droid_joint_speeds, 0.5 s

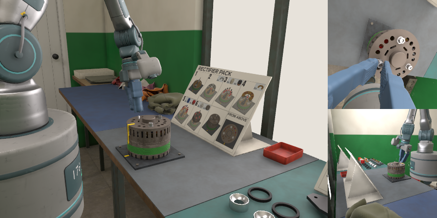R joints -48 25 129 -25 35 -134, 331 244 154, 11 -24 -96, 39 -88 27, 12. Torso joints 255. Camera 328 -632 399, 10 96 -27, 99 -11 0

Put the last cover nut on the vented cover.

[0.01, 0.01, 0.03, -0.02, -0.05, 0.00, 0.90, 0.000]
